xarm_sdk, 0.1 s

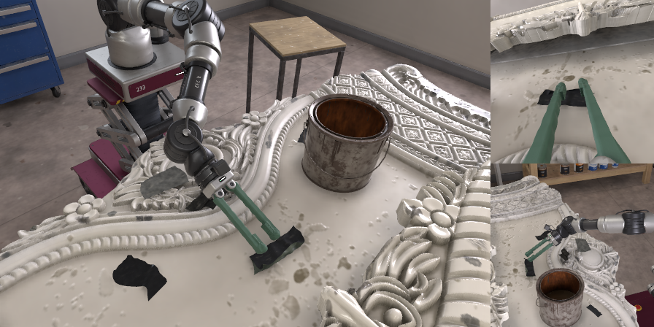R 886 -199 778, 87 10 -49, 12 -99 1, 27. Camera 1153 -535 1370, -52 52 -67, 69 73 3
arm.set_servo_cartesian([885.9, -198.8, 778.1, 179.1, -60.9, 7.7])
arm.set_gripper_position(238)

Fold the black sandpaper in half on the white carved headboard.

arm.set_servo_cartesian([882.9, -193.5, 778.0, 178.6, -60.6, 8.3])
